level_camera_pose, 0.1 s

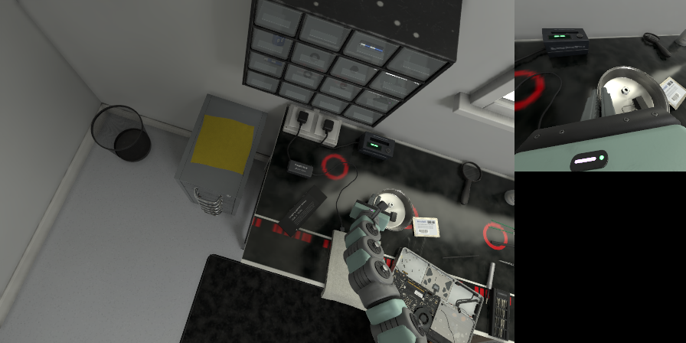R 538 933 167, 57 61 55, 82 -34 -46, 7. Base. Camera 1719, 11 96 26, 99 -12 0
R634733292557561555582466454007 B500500500

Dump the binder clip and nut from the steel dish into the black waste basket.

R635726292557561556582465454000
